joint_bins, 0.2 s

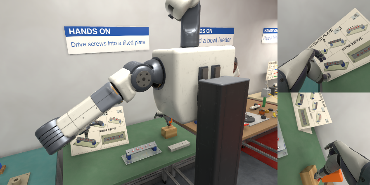R joints 11 39 -55 122 -17 -61 33, 461 -127 196, 42 -23 -88, 80 54 25, 65, tips 15 -7 124, 15 101 125, 6 44 74, -10 40 66, -21 39 59. L joints 4 62 -31 97 -1 -18 65, 559 397 194, 42 -3 -91, -90 7 -42, 50, tips 15 -14 124, 23 -79 126, 6 -79 125, -10 -40 66, -21 -39 59. Torso joints 930. Base. Camera -455 463 701, 88 -40 -26, -43 -90 -5

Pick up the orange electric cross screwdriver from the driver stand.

135 135 146 131 162 117 134 171 128 128 128 128 128 128 128 128 128 128 128 128 128 128 128 128 128 128 128 128 128 128 133 128 128 128 128 128 128 128 128 128 128 128 128 128 128 128 128 128 128 128
